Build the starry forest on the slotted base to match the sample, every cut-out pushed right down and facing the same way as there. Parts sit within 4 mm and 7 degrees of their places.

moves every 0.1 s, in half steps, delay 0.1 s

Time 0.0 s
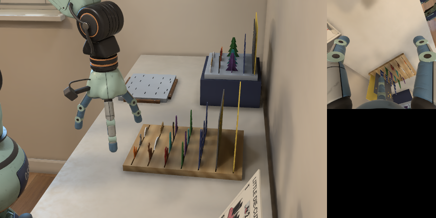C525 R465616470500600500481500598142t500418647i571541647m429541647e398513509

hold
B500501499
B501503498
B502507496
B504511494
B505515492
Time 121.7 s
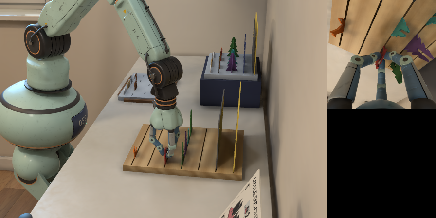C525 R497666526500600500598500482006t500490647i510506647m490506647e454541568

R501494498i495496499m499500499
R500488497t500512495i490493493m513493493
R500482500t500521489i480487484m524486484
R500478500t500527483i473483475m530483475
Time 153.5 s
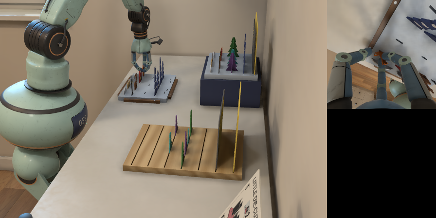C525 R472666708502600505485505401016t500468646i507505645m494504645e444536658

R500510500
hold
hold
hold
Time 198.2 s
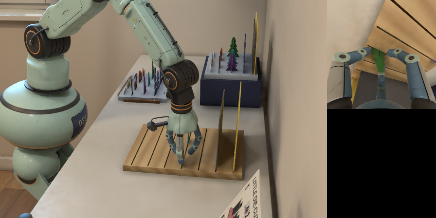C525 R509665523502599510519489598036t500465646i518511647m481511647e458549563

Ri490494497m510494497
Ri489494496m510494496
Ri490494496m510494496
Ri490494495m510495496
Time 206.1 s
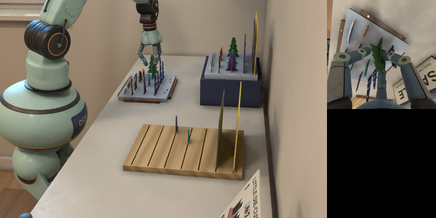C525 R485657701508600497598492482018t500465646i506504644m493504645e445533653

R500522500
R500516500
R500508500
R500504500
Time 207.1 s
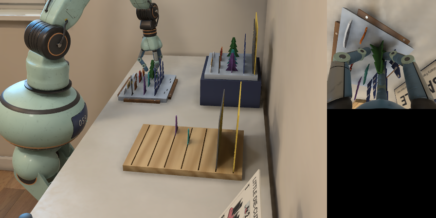C525 R485663701508600497598492482025t500465646i511507644m489507644e446536655

Ri505503502m495503502
hold
Ri501500502m499500502
hold
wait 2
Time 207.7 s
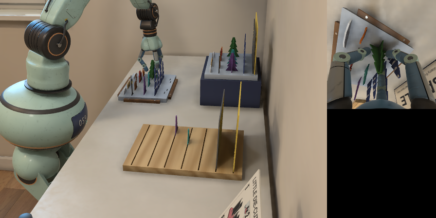C525 R485663701508600497598492482034t500465646i517510646m483510646e447536655

R500480500t500501500i513508500m488507500
R502458501t500500501m487508500
R500438500
R498424499
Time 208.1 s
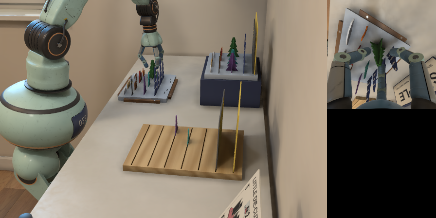C525 R485657701508600497598492482049t500465647i527516646m473516646e445534653

R496422489499502502500t500500499
R495430475499504502500t500500499
R492446448500510500500
R490460426500516500500
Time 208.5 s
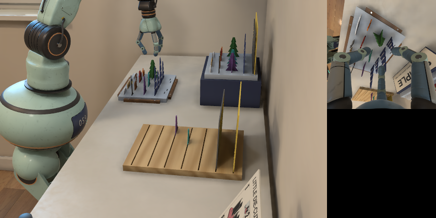C525 R484641697508600497598492479054t500465646i530517646m470518646e439526645

R490478407499524502500
R493494398499528502500
R495502393499532502500
R495506393499534502500
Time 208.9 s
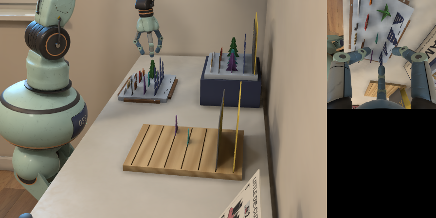C525 R482637676507600496592492462054t500465646i530517646m470518646e433518632

R498508398500536500500
R502510406500538500500
R505510412499536502500
R509510413499536502500
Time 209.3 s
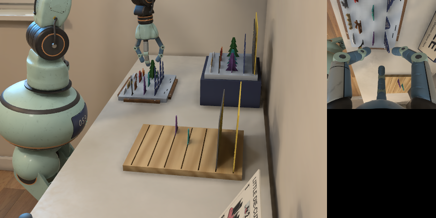C525 R482639654505600496578493438054t500465646i530517646m470518646e429515622

R511510414500536500500
R511508417500536500500
R512506418500536500500
R515508418499536502500
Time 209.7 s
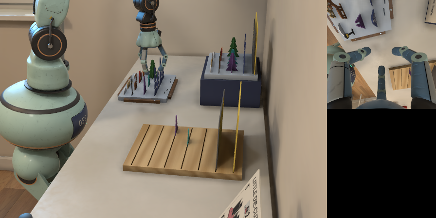C525 R484641635503600496558495419054t500465646i530517646m470518646e428514616

R518508418499536502500
R521506415498536499500
R524506415498536499500
R526506414500536500500
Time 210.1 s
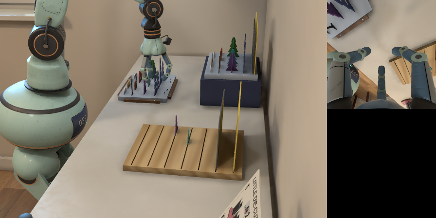C525 R488642617501600496533495406054t500465646i530517646m470518646e430514611

R530506410500536500500
R533506407498536499500
R535508401498534499500
R539508399498532499500
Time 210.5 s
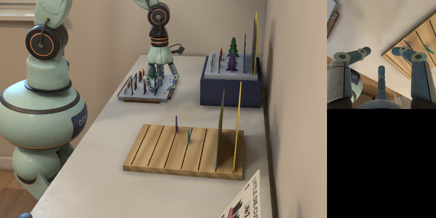C525 R494644597500600496506496400054t500465646i530517646m470518646e435516606

R543512402498530499500
R540518411498524499500
R534524427500518500500
R530530447498512499500
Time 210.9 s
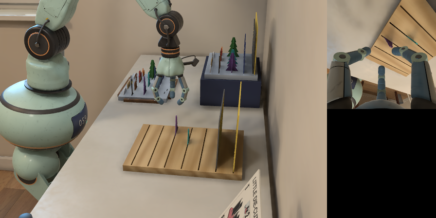C525 R502647576499600497486497401054t500465646i530517646m470518646e444521598

R519534469
R509530487498502499500
R503518497
R500506500
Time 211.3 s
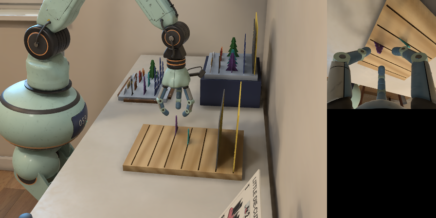C525 R506653570499600497481497402054t500465646i530517646m470518646e450527593

hold
hold
R497514503
R495530503499500502500
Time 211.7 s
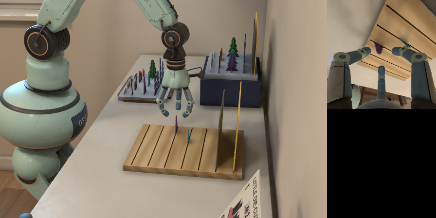C525 R506654570500600497481497402054t500465646i530517646m470518646e451527593

R497544503
R500552503
R499546502
R497530500
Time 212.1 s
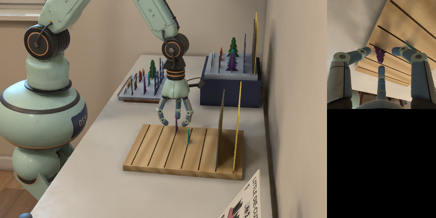C525 R505664571499600496481496402054t500465646i530517646m470518646e456531592

R498514499
R500504500
hold
hold
Ri492495500m509495500
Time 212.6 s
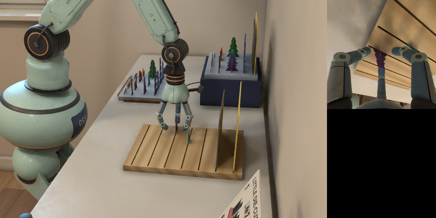C525 R505667571499600496481496402054t500465646i530517646m470518646e458533591

Ri494496502m506496502
Ri493496501m507496501
Ri492495500m509495500
Ri490494498m510494498
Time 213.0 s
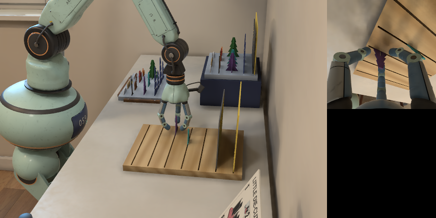C525 R505667571499600496481496402043t500465646i523513647m477513648e458533591

Ri490494498m510494497
Ri490494498m511494497
Ri490494497m510494497
Ri490494496m510494496
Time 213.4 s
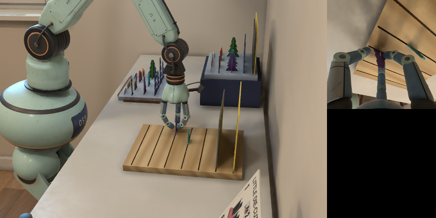C525 R505667571499600496481496402024t500465646i511506645m490506645e458533591

Ri491495496m508495496
Ri489495495m511495495
Ri487497494m512497495
Ri485499493m514499494
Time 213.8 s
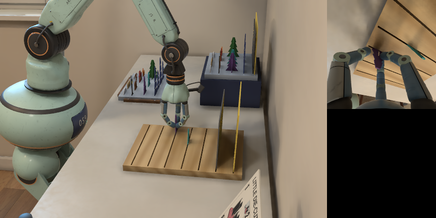C525 R505667571499600496481496402017t500465646i507501644m493501644e458533591

R500496500i483501491m516500492
R500488500i481502490m518501490
R498480499i481502490m519502490
R498478499
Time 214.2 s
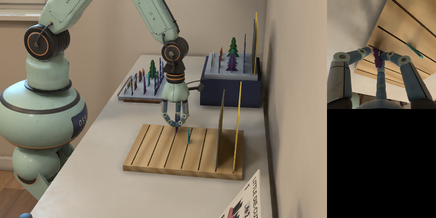C525 R505665571499600496481496402017t500465646i507503645m493503645e457533591

R500476500
R502478501
R500488503
hold
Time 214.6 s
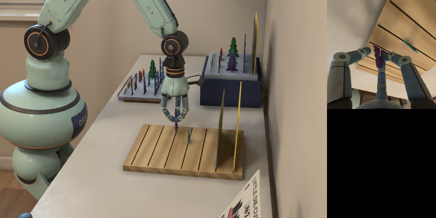C525 R505660571499600496481496402018t500465646i507505645m494505645e454530592

R500500500
hold
R500496500
R498484506500498500500
R493470518500496500500
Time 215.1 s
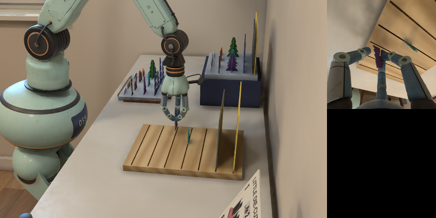C525 R505659571499600496481496402018t500465646i507505645m494505645e454530592

R484464539502488501500
R479464561502478501500
R477474573502470501500
R476484577502466501500
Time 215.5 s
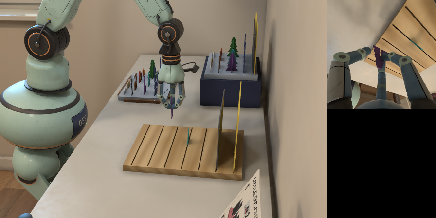C525 R501652581499600496494496400018t500465646i507505645m494505645e448524597

R477490573502464501500
R477492567502464501500
R478494563502464501500
R479496561502464501500
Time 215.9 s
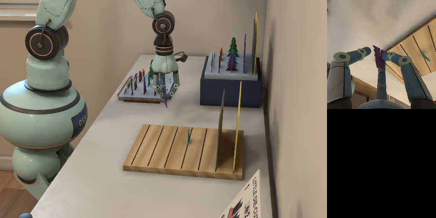C525 R496650597500600496521497402018t500465646i507505645m494505645e442520604

R481494555503464503500
R483492554503464503500
R481492555502464501500
R481492555502464501500
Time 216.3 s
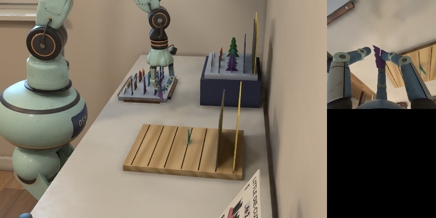C525 R492648609499600497547498412018t500465646i507505645m494505645e439518608

R484492555502464501500
R483494557502464501500
R483494557502464501500
R481492555502464501500
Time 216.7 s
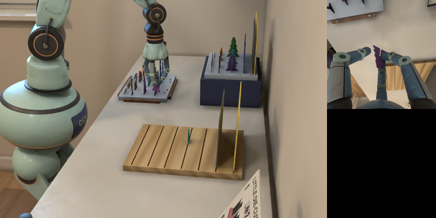C525 R488647622500600497569498428018t500465646i507505645m494505645e435516612

R480492554502464501500
R477492557503464503500
R477492560503464503500
R479492564502464501500
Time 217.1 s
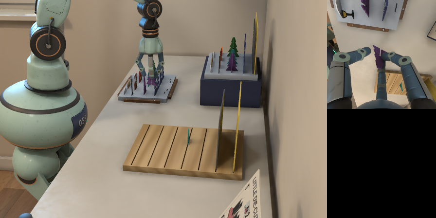C525 R484645634499600498587499450018t500465646i507505645m494505645e433515615

R480492570500466503500
R478492574500466503500
R480494570502472501500
R482494561502478501500
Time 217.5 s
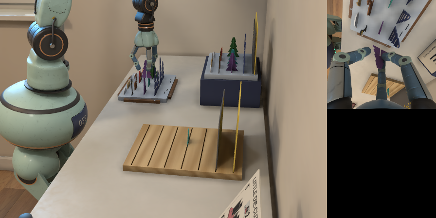C525 R479643650499600497597500474018t500465646i507505645m494505645e431515620

R487500542502486501500
R493508523
R498508509500498500500
R499504502
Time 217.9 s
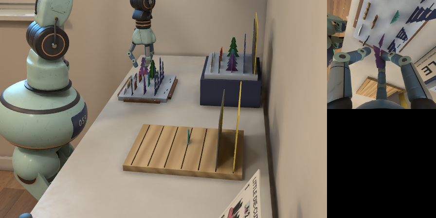C525 R477643658499600497598501483018t500465646i507505645m494505645e432516624

R500500500503500500500
R500500500
R500500500500500500500
hold
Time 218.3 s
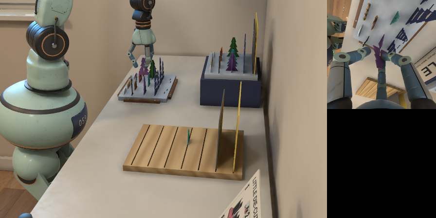C525 R477644658499600498599501483018t500465646i507505645m494505645e432516624

hold
R500506500
R500510503500498500500
R500508503
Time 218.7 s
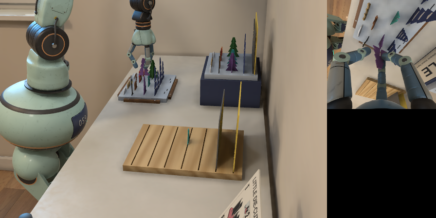C525 R477645658499600497599501483018t500465646i507505645m494505645e432516624

R499506502
R499506502
R500508500
R500512500
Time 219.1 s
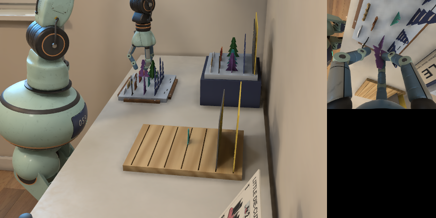C525 R477646658499600497599501484018t500465646i507505645m494505645e433517625

R500516500
R500522500
R497528500
R497530500
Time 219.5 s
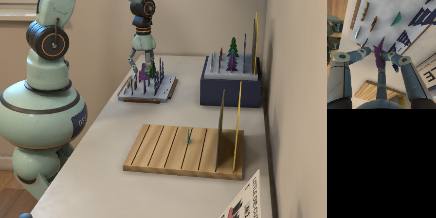C525 R476650658499600497599501484018t500465646i507505645m494505645e436518626

R500526500
R503520500
R501514498
hold
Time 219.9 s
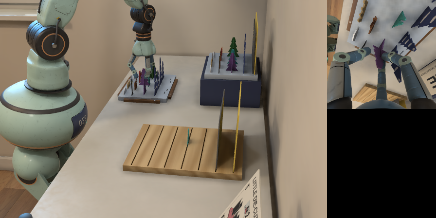C525 R476656658499600497599501484018t500465646i507505645m494505645e440520629

R500502500
hold
hold
R500506500
R500512500
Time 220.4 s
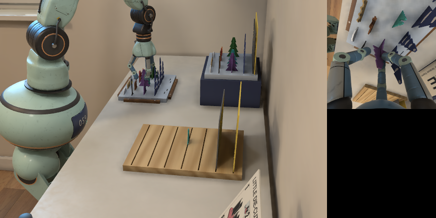C525 R477656658499600497599501484018t500465646i507505645m494505645e440521629

R499520502
R499524502
R500524500501500498500
R500522500
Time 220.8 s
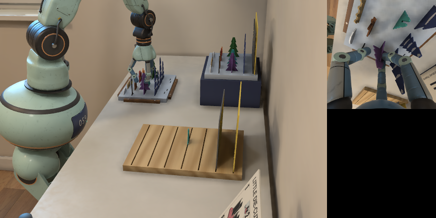C525 R476661658499600497599501484018t500465646i507505645m494505645e443523631

R500516500
R500510500
R500506500
hold
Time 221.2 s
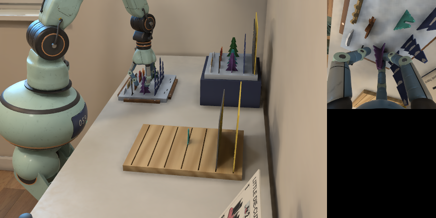C525 R476664658499600498599500484018t500465646i507505645m494505645e445525633

R500502500
hold
Ri501502498m500502498
Ri507504500m493504500
Ri507504499m493504499
Ri507504499m493504499
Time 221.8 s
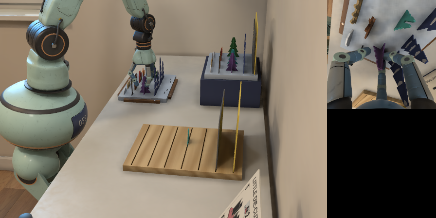C525 R476664658500600498599500484024t500465646i510507644m490507644e446525633

Ri507503501m493503501
Ri504501502m496501502
Ri501500503m498500503
hold
Ri499499501
hold
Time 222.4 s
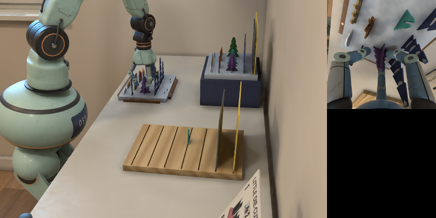C525 R476664658500600498599500484034t500465646i517510646m483510646e446525633

hold
R500480500t500502500i512507500m488507500
R500458500
R500438500m491505500
R500426497
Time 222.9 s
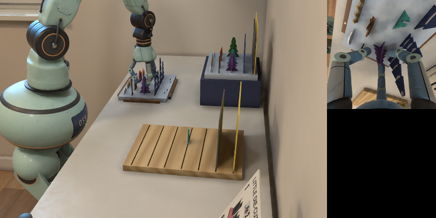C525 R477659658500600498599500484045t500466646i524514647m475514647e442522631

R500422484500498500500
R502428467499494502500
R502444443499488502500
R503464423500480500500
